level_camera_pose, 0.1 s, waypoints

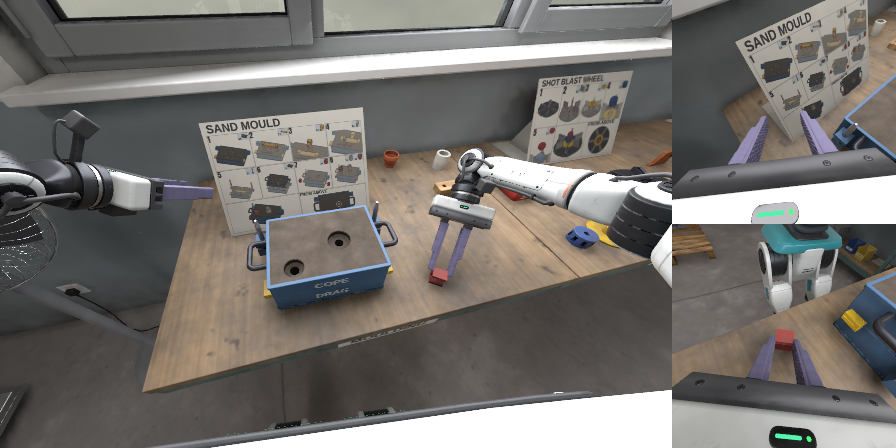R 256 480 283, -29 68 -67, -92 0 40, 32. L -315 321 386, 25 64 72, 94 0 -33, 60. Base. Head -6 48. Camera 512, 0 75 66, 100 0 0
R564620321471568433408500540032 L421580346525564572594500467060 B500500500 E500500

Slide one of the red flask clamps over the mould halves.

R564616321471569433408500540023 L421580346526564572594500466060
